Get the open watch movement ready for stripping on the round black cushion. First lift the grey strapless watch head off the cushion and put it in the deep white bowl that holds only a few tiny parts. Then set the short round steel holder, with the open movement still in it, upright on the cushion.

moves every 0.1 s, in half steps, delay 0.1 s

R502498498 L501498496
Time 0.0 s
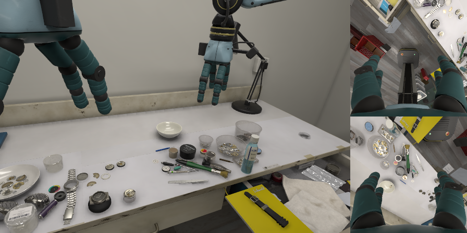C526 R527545383500600499463499407112t519434631i519566631m481566631r481434631e599474361 L467526293500600500537500593111t519566631i519434631m481434631r481566631e477497222

Re504520516
Re514552535
Re518582550 L502500498
Re517602556
R502500498e509612553
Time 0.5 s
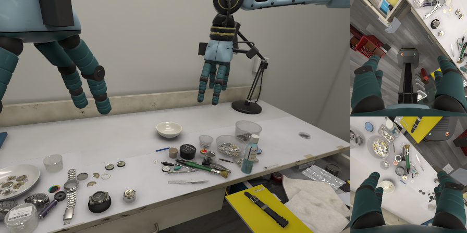C526 R527545383500600499464499407112t519434631i519566631m481566631r481434631e601481365 L467526293500600500537500593111t519566631i519434631m481434631r481566631e477497222

Re500614548
Rt500503500i500497500m500497500r500503500e493610539
R505514489500496500500t500512500i500488500m500488500r500512500
R510534483500492500500t500512500e502574516
R515562472502484500500t500511500i500489500m500489500r500511500e514536502
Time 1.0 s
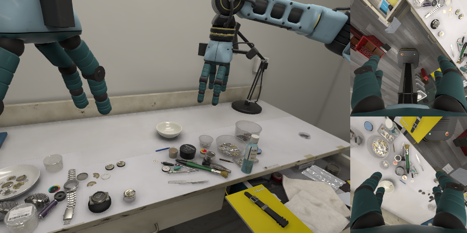C526 R527546383500600499464499407102t519441632i519560632m481560632r481440632e602503374 L467526294500600500537500593111t519566631i519434631m481434631r481566631e477497222

R515582462502478500500t500511499i500490499m500490499r500510499e521500493
R510602452502474500500t500511500i500489500m500489500r500511500
R499612446500474500500t500511500i500489500m500489500r500511500
R474612439498474500500t500512500i500488500m500488500r500512500
R451606433498474500500t500511500i500489500m500489500r500511500e444652519
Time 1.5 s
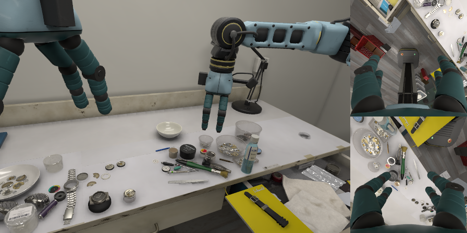C526 R528565375500600500479500402070t519458631i519544631m481544631r481456631e605507374 L467526293500600500537500593111t519566631i519434631m481434631r481566631e477497222

R425590433498474500500t500505500i500490500m500490500r500510500e412696507
R405572435500474502500t500504500i500495500m500495500r500505500e386686488
R385550436502474502500t500501500i500499500m500499500r500501500e366650474
R375530437502474502500t500508498i500490498m500490498r500510498e357594471
R370518442502474502500t500502499i500496499m500496499r500504499e355552470
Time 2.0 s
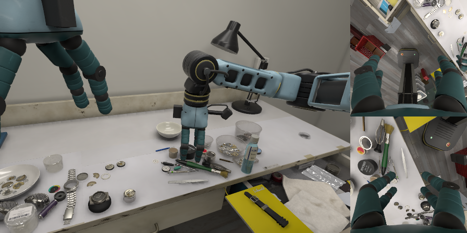C526 R511581363500600499497499400051t519467631i519534631m481534631r481466631e588539375 L467526294500600500537500593111t519566631i519434631m481434631r481566631e477497222

R368514446502474502500t500500501i500499500m500499500r500501500
R365512448502474502500t500497501
R363512450502474502500
R363512450502474502500e368492440
R365514450502474504500
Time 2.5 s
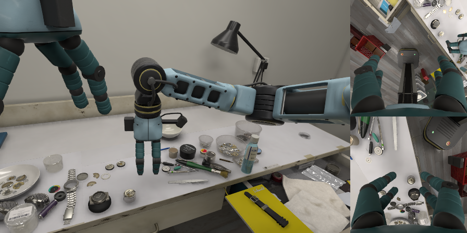C526 R483585353501600499516499401048t519468631i519532631m481532631r481468631e559547367 L467526294500600500537500593111t519566631i519434631m481434631r481566631e477497222

R375518453502474504500
R390522457500474504500
R413526464500476504500
R436528474500480504500
R462522483502486504500
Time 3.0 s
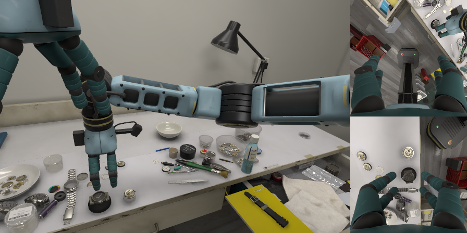C526 R460590345501600499533499406048t519468631i519532631m481532631r481468631e537544354 L467526293500600500537500593111t519566631i519434631m481434631r481566631e477497222

hold
hold
hold
hold
hold
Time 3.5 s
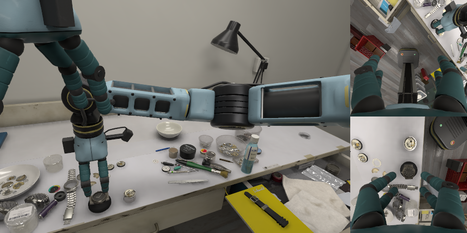C526 R456592343500600500538500407048t519468631i519532631m481532631r481468631e533543350 L467526293500600500537500593111t519566631i519434631m481434631r481566631e477497222

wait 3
R504496498
hold
hold
R502498498
hold
hold
R502512498
R504528500
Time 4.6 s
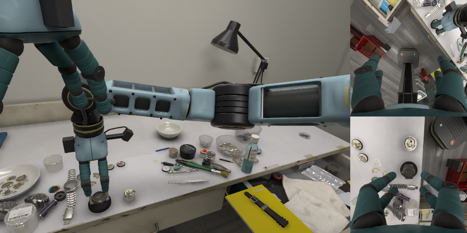C526 R456592343500600500538500407048t519468631i519532631m481532631r481468631e533543350 L467526293500600500537500593111t519566631i519434631m481434631r481566631e477497222

R504546498500498500500
R504552498
R504552498498496500500
R506546497
R506536497
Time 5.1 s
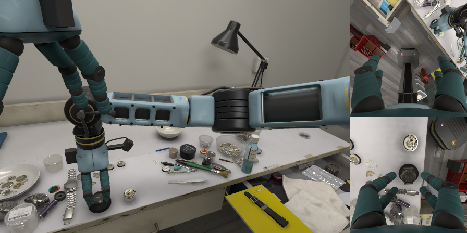C526 R456600343500600500539499408048t519468631i519532631m481532631r481468631e533545349 L467526293500600500537500593111t519566631i519434631m481434631r481566631e477497222

R506526497
hold
hold
R502500498
hold
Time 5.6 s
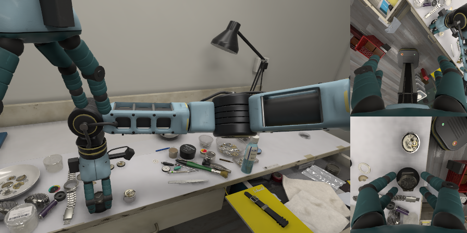C526 R457606343500600499539499408048t519468631i519532631m481532631r481468631e534547348 L467526293500600500537500593111t519566631i519434631m481434631r481566631e477497222

hold
Rt500505500i500495500m500495500r500505500
hold
Rt500505500i500495500m500495500r500505500
Rt500505500i500495500m500495500r500505500
Rt500505500i500495500m500495500r500505500
Rt500505500i500495500m500495500r500505500
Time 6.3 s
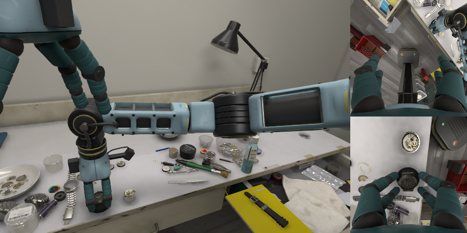C526 R457606343500600499539499408038t519473631i519527631m481527631r481473631e534547348 L467526293500600500537500593111t519566631i519434631m481434631r481566631e477497222

Rt500505500i500495500m500495500r500505500
Rt500505500i500495500m500495500r500505500
Rt500505500i500495500m500495500r500505500
Rt500505500i500495500m500495500r500505500
Rt500503500i500495500m500495500r500505500
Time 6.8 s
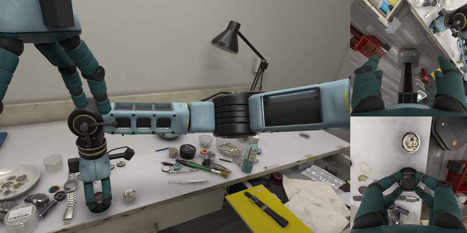C526 R457606343500600499539499408023t519481631i519520631m481520631r481480631e534547348 L467526293500600500537500593111t519566631i519434631m481434631r481566631e477497222

Rt500501499i500498499m500498499r500502499
Rt500504498i500493497m500493497r500506497
Rt500508497i500489496m500488496r500511496
Rt500509497i500487495m500486495r500513495
Rm500488496
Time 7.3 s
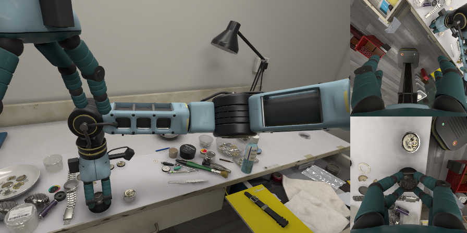C526 R457606343500600499539499408017t519484630i519517631m481517631r481483631e534547348 L467526293500600500537500593111t519566631i519434631m481434631r481566631e477497222

hold
Rr500513495
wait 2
R502484500
R504466501
R507442509502498502500t500503499m500494498r500512496
R515430524504498501500
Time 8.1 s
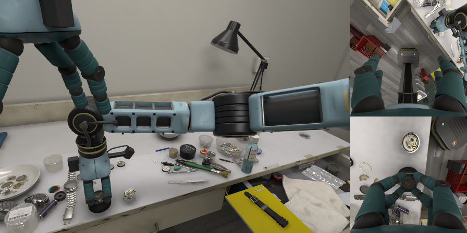C526 R457604343500600499539499408013t519488629i519516630m481513629r481483630e534547349 L467526293500600500537500593111t519566631i519434631m481434631r481566631e477497222

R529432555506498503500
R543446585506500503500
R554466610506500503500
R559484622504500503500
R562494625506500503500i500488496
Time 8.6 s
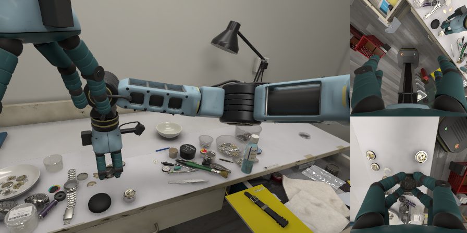C526 R462592355498600503540504408013t519488629i519516630m481513630r481483630e540543358 L467526293500600500537500593111t519566631i519434631m481434631r481566631e477497222

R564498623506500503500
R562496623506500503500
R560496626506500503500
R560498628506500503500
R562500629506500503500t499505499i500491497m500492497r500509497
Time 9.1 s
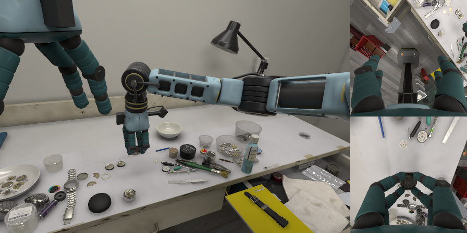C526 R475592381495600506540508409008t519488629i519512629m481511629r481487629e554541368 L467526294500600500537500593111t519566631i519434631m481434631r481566631e477497222

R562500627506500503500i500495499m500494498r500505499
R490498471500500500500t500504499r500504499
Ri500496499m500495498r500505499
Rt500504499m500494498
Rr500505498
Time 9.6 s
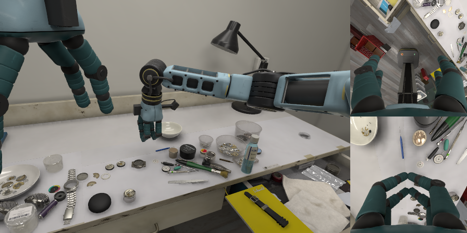C526 R480592392494600508540510409000t519492628i519505628m481507628r481494628e558540370 L468526294500600500537500593111t519566631i519434631m481434631r481566631e477497222

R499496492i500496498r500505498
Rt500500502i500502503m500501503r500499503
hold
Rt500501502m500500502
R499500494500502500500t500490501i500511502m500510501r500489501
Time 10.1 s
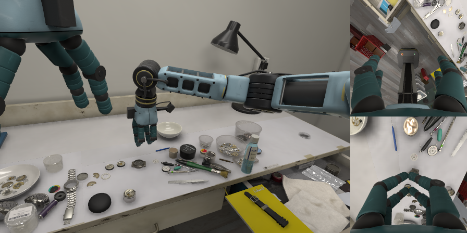C526 R478592389494600508540509409000t519492630i519507630m481508631r481493630e557540370 L467526294500600500537500593111t519566631i519434631m481434631r481566631e477497222

R497504490498512498500t500478500i500522501m500522500r500478500
R497510488494522497500t500477500i500523500m500523500r500477500
R494516483489534495500r500483500
R489520479487540494500
R489518479489540493500i500504500
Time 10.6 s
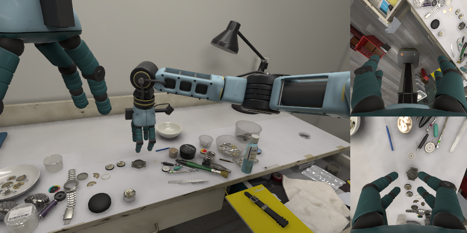C526 R477593387496600505531506405042t519470631i519528631m481529631r481472631e555541369 L467526294500600500537500593111t519566631i519434631m481434631r481566631e477497222

R492514481491536495500
R496508486
R501504492498512498500
hold
hold
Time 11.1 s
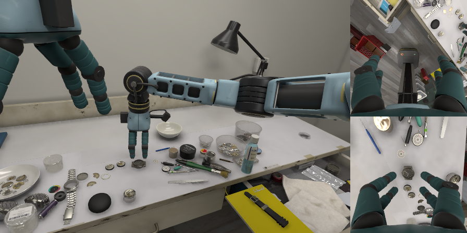C526 R476596384500600500510500401048t519468631i519532631m481532631r481468631e551542366 L467526293500600500537500593111t519566631i519434631m481434631r481566631e477497222

hold
R500516498
R500534498500498500500
R500550498500496500500
R498552498
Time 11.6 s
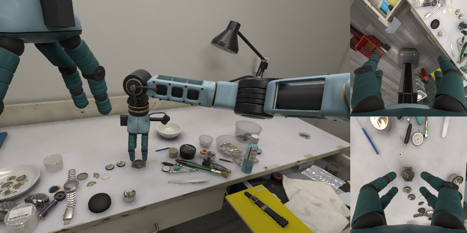C526 R476600384500600499510499401048t519468631i519532631m481532631r481468631e550542365 L467526293500600500537500593111t519566631i519434631m481434631r481566631e477497222

R500544498502496502500
R502532498
hold
hold
R502500498
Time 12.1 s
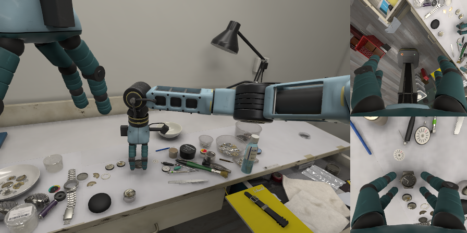C526 R475607385500600500512500401048t519468631i519532631m481532631r481468631e550545364 L467526294500600500537500593111t519566631i519434631m481434631r481566631e477497222

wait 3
R502500498
R502504498
R502506498
R501506496
R501504496
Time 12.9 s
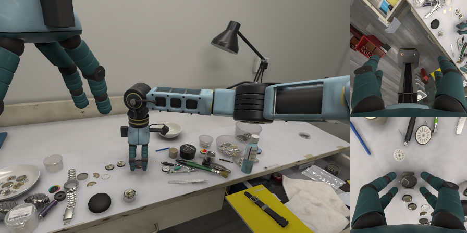C526 R475608385500600500512500401048t519468631i519532631m481532631r481468631e549545363 L467526294500600500537500593111t519566631i519434631m481434631r481566631e477497222

R503504496
R504504498
R504504498
R502504498
R502504498
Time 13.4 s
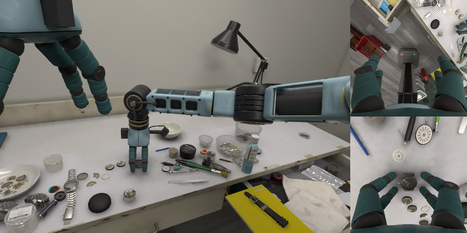C526 R475610385500600500512500401048t519468631i519532631m481532631r481468631e549546363 L467526294500600500537500593111t519566631i519434631m481434631r481566631e477497222

R502498498
hold
hold
hold
hold
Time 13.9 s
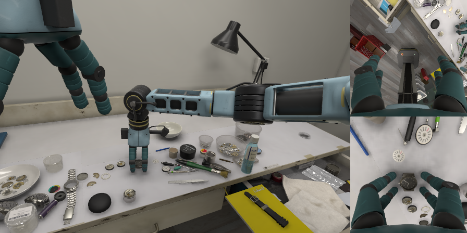C526 R475610385500600500512500401048t519468631i519532631m481532631r481468631e549546363 L467526294500600500537500593111t519566631i519434631m481434631r481566631e477497222

hold
R501498496
R501496496
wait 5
Rt500505500i500495500m500495500r500505500
hold
Rt500505500i500495500m500495500r500505500
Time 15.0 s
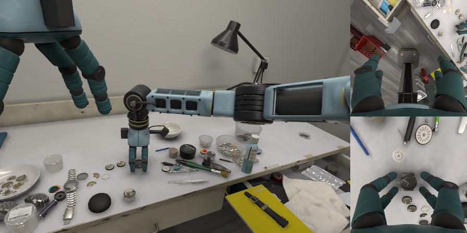C526 R475609385500600500512500401045t519470631i519530631m481530631r481470631e549546363 L467526294500600500537500593111t519566631i519434631m481434631r481566631e477497222

Rt500505500i500495500m500495500r500505500
Rt500505500i500495500m500495500r500506500
Rt500506500i500495500m500495500r500506500
Rt500506500i500495500m500495500r500506500
Rt500506500i500495500m500495500r500506500
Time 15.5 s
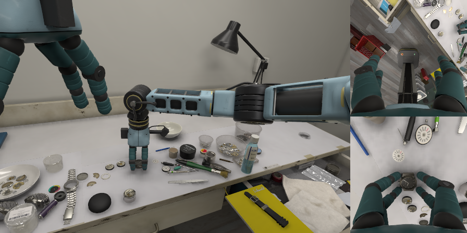C526 R475609385500600500512500401029t519478631i519523631m481523631r481478631e549546363 L467526294500600500537500593111t519566631i519434631m481434631r481566631e477497222

Rt500506500i500495500m500495500r500506500
Rt500506500i500495500m500495500r500506500
Rt500501500i500495500m500499500r500501500
Rt500503498i500495498m500495498r500505498
Rt500506497i500491496m500490496r500510496
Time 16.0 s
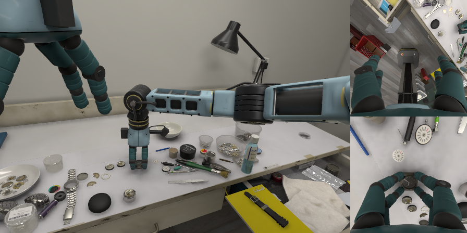C526 R475609385500600500512500401020t519483632i519519632m481520632r481482632e549546363 L467526294500600500537500593111t519566631i519434631m481434631r481566631e477497222

Rt500510496i500487494m500485494r500515494
Ri500487495m500486495
Rt500507498i500488496m500488496r500513495
Rr500513495
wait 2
R502484498
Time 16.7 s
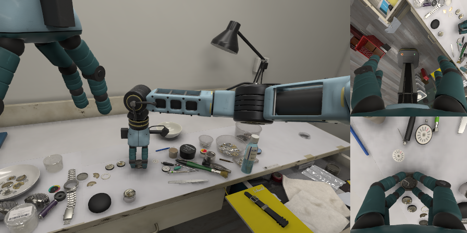C526 R475609385500600500512500401014t519488630i519517630m481515630r481484631e549546363 L467526294500600500537500593111t519566631i519434631m481434631r481566631e477497222

R502468498m500493497
R502444500502498502500
R505428507504498503500m500493498
R516416528506496503500
R527414553507496505500
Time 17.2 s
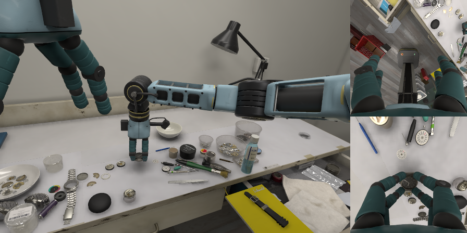C526 R476601385499600501513502401014t519488630i519517630m481515630r481484631e551544365 L467526294500600500537500593111t519566631i519434631m481434631r481566631e477497222

R538434582509496505500
R548460599509496505500
R556484610508498503500
R558494614509498505500
R559496616509498505500
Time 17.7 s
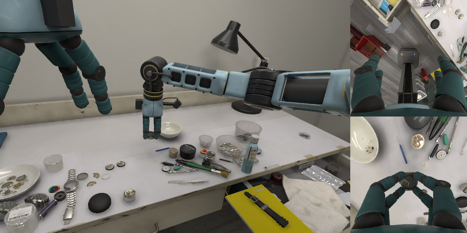C526 R484591403496600507515507401015t520486630i519517631m481516631r481484631e558538371 L467526294500600500537500593111t519566631i519434631m481434631r481566631e477497222

R560496613509496505500m501489496
R558498612509496505500
R556504608511496505500
R550516595511496505500
R541528573511498505500
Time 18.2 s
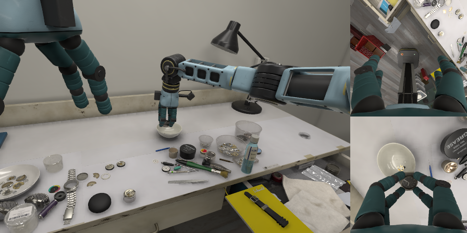C526 R496592427492599511517513402015t520486630i519517631m481517631r481484631e562535373 L467526294500600500537500593111t519566631i519434631m481434631r481566631e477497222

R530534547509498505500
R517536522509498505500
R509524507
hold
hold
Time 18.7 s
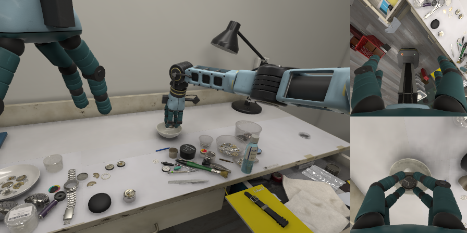C526 R500598435489598516519518403015t520486630i519517631m481517631r481484631e562536373 L467526294500600500537500593111t519566631i519434631m481434631r481566631e477497222

hold
R501498496t498506498i501488496m501488496r501512495
Ri501488496m501488496r501512495
R500500496i501488496m501488496r501512495
R498504496i501488495m501488495r501512495
R496508499i502488495m502488495r502512495
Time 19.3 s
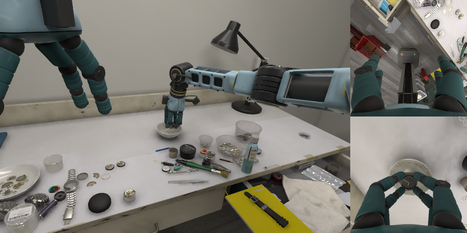C526 R500598435489598517519519404016t519485631i519517631m481517631r481484631e563536373 L467526294500600500537500593111t519566631i519434631m481434631r481566631e477497222

R496510499i502488495m502488495r502512495
R494510499i502489496m502488496r502512495
R494510499i502489496m502488496r502513495
R494510499i502489496m502488496r502513495
R496512497i502489496m502488496r502512495
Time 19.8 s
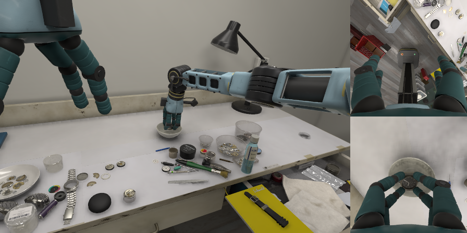C526 R499601436489598516519518403015t519485631i519517630m481517631r481484631e559537372 L467526294500600500537500593111t519566631i519434631m481434631r481566631e477497222

R496510499i502489496m502488496r502512495
R498510496i502489496m502488496r502512495
R500510498i502489496m502488496r502512495
R501512496i502489496m502488496r502512495
R503510496i502489496m502488496r502512495
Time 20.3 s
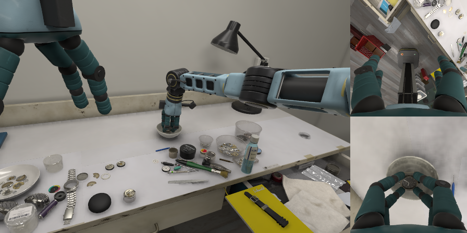C526 R497604436489598516519518403016t519485631i519517631m481517631r481484631e554537370 L467526294500600500537500593111t519566631i519434631m481434631r481566631e477497222

R503510494i502489496m502488496r502512495
R503508494i502489496m502488496r502512495
R503508494i502489496m502488496r502512495
R503506496i502489496m502488496r502512495
R503504496i502489496m502488496r502512495
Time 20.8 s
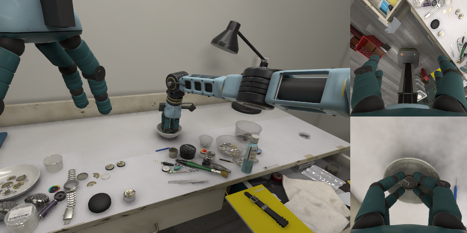C526 R498607436489598517519518404016t519485631i519517631m481517631r481484631e552537369 L467526294500600500537500593111t519566631i519434631m481434631r481566631e477497222

R503504496i502489496m502488496r502512496
R503504494i502489496m502488496r502512495
R503496494i502489496m502488496r502512495
Ri502489496m502489496r502513495
Ri502489496m502489496r502513495
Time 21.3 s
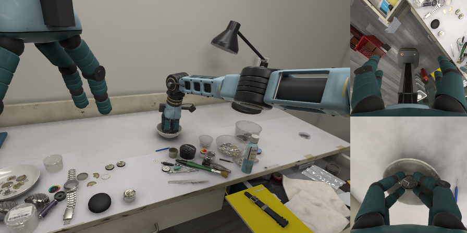C526 R497607436488598517519519404016t519485631i519517630m481517630r481484631e550537368 L467526293500600500537500593111t519566631i519434631m481434631r481566631e477497222

Ri502489496m502489496r502513495
Ri502489496m502489496r502513495
Ri502489496m502489496r502513495
Rt499504499i501494498m501494498r501506498
Rt501500500i500499500m500499500r500499500
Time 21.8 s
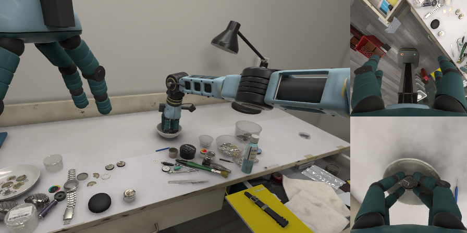C526 R497607436489598517519519404016t519485631i519517630m481517630r481484631e551537368 L467526294500600500537500593111t519566631i519434631m481434631r481566631e477497222

R503492496t500498500i500502500m500502500r500498500
R503490494t500496500i500504500m500504500r500496500
R503482494t499493500i500506500m500507500r500495500
R503472494t499492500i500507500m500507500r500494500
R501456492t499495500i500504500m500503500r500496500
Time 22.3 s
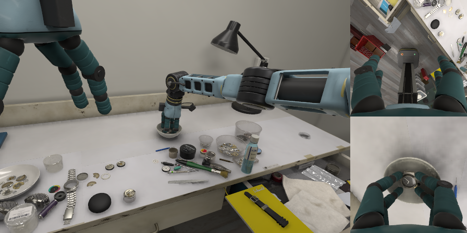C526 R497606436489598517519519404026t519479631i519522631m481522631r481479631e552537369 L467526294500600500537500593111t519566631i519434631m481434631r481566631e477497222

R500438486498500498500i500501500
R494430465496500497500t500501500
R485432431493500495500t500501500
R480448400491500495500
R477470378491500495500
